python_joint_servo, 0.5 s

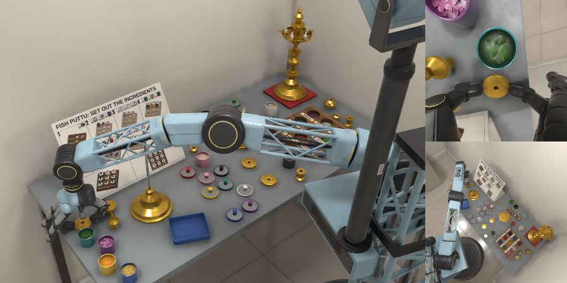R joints -62 77 21 35 -25 69 -16, 435 872 12, 7 0 -100, -3 100 0, 46, tips 0 -36 158, 30 108 169, 0 33 160, -30 114 166. Torso joints 459. Base. Camera -792 842 1284, 74 -25 -63, -32 -95 0
arm.servo_j([-1.082, 1.349, 0.359, 0.609, -0.445, 1.202, -0.280])
arm.gripper.move(0.046)
arm.move_thumb(0.000, -0.036, 0.158)
arm.move_index(0.030, 0.108, 0.169)
arm.move_middle(0.000, 0.033, 0.160)
arm.move_ring(-0.030, 0.114, 0.166)
torso.move(0.459)
base.move(0.000, 0.000, 0.000)

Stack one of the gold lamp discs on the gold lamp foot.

arm.servo_j([-1.077, 1.306, 0.358, 0.625, -0.436, 1.231, -0.267])
arm.gripper.move(0.030)
arm.move_thumb(0.000, -0.026, 0.154)
arm.move_index(0.030, 0.101, 0.173)
arm.move_middle(0.000, 0.017, 0.154)
arm.move_ring(-0.030, 0.107, 0.170)
